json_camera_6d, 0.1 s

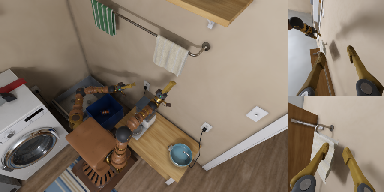R 183 -80 1060, 60 -72 -36, 45 -7 89, 40. L -104 -91 1396, 89 -14 -43, 38 -28 88, 62. Camera 1998, 5 -57 -82
{"right": {"position": [0.183, -0.080, 1.060], "rotation": [0.667, 0.691, -0.277, 0.446, -0.072, 0.892], "gripper": 0.040}, "left": {"position": [-0.104, -0.091, 1.396], "rotation": [0.248, 0.949, 0.196, 0.380, -0.281, 0.881], "gripper": 0.062}}

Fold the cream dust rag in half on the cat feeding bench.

{"right": {"position": [0.183, -0.080, 1.060], "rotation": [0.667, 0.691, -0.278, 0.446, -0.073, 0.892], "gripper": 0.040}, "left": {"position": [-0.091, -0.118, 1.330], "rotation": [0.356, 0.925, 0.132, 0.466, -0.298, 0.833], "gripper": 0.062}}
